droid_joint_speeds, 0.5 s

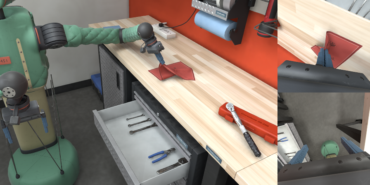R joints 96 27 -84 96 96 -98 70, 781 2 502, 0 0 -100, 0 -100 0, 110. L joints 130 116 -108 126 60 -98 -77, 447 769 461, 33 38 -86, -92 -7 -38, 2. Torso joints 641. Camera 1556 48 1139, -74 38 -56, 45 89 1

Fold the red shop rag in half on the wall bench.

[0.02, -0.01, 0.01, 0.02, 0.01, -0.01, 0.03, 0.00, 0.00, 0.09, 0.03, 0.07, -0.04, 0.07, -0.04, 0.99, -0.001]
